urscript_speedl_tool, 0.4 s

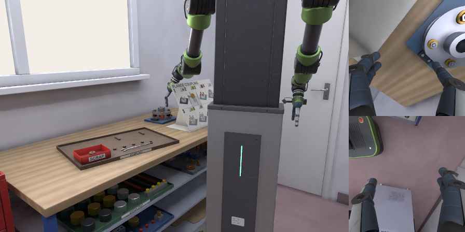R 713 391 1505, 0 100 0, 36 0 93, 126, tips 0 -75 146, 12 74 147, -12 74 147. L 9 329 1772, 12 99 0, -99 12 1, 109, tips 0 63 145, 12 -63 147, -12 -63 147. Base. Camera 436, 0 23 97, 100 1 0

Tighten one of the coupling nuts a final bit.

speedl(in_tool([0.000, 0.000, 0.000, 0.00, 0.00, 0.00]), a=5) # right
rq_move(0) # right
set_thumb([0.000, 0.000, 0.000]) # right
set_index([0.000, 0.000, 0.000]) # right
set_middle([0.000, 0.000, 0.000]) # right
speedl(in_tool([-0.013, 0.056, -0.032, -0.03, -0.13, -0.37]), a=5) # left
rq_move(107) # left
set_thumb([0.000, -0.038, -0.004]) # left
set_index([0.000, 0.034, 0.001]) # left
set_middle([0.000, 0.034, 0.001]) # left
set_base([0.000, 0.000, 0.000])
